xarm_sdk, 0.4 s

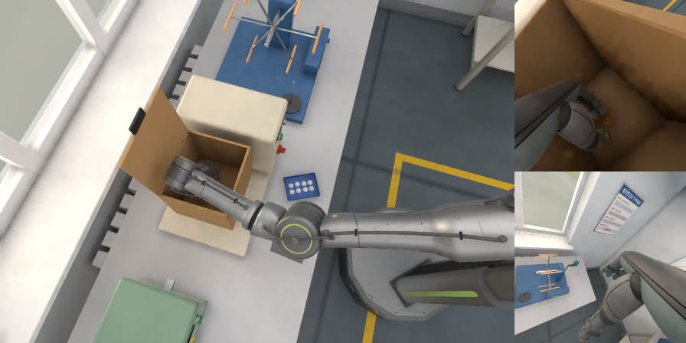R 710 19 879, 0 0 -100, 100 0 0, 114, tips 18 -13 147, 25 124 148, 5 125 149, -15 125 145, -33 123 122. L 561 754 125, -20 28 -94, -56 75 34, 30, tips 18 -32 148, 28 -79 149, 8 -80 149, -12 -48 79, -25 -46 71. Camera 220 757 1148, 30 -17 -94, -47 -89 1
right.set_servo_cartesian([710.1, 19.4, 879.4, -179.9, 0.1, 90.0])
right.set_gripper_position(850)
right.move_thumb(17.8, -12.6, 147.0)
right.move_index(25.1, 124.1, 148.4)
right.move_middle(4.7, 124.6, 149.1)
right.move_ring(-14.9, 125.1, 144.7)
right.move_little(-33.4, 122.9, 122.4)
left.set_servo_cartesian([560.8, 753.8, 125.5, 159.9, 0.2, -143.4])
left.set_gripper_position(223)
left.move_thumb(17.7, -31.8, 148.1)
left.move_index(27.8, -79.5, 149.1)
left.move_middle(7.5, -79.8, 148.9)
left.move_ring(-12.0, -47.6, 78.5)
left.move_little(-25.5, -46.3, 70.9)

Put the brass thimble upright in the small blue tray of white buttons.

right.set_servo_cartesian([710.3, 19.6, 879.3, -179.9, 0.1, 90.0])
left.set_servo_cartesian([559.9, 751.0, 107.4, 160.1, -0.2, -143.0])
left.set_gripper_position(203)
left.move_thumb(17.8, -34.8, 148.1)
left.move_index(27.8, -78.5, 149.1)
left.move_middle(7.5, -78.8, 148.9)
left.move_ring(-12.3, -47.8, 78.5)
left.move_little(-25.1, -46.3, 70.9)
